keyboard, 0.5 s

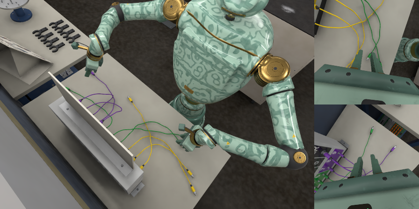R -275 774 603, -42 90 -6, -13 0 99, 25. L 188 850 297, -34 91 25, 60 0 80, 24. Base. Camera 982, 8 87 49, 100 -9 0

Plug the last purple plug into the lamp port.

R> a17 f48 w84 e32
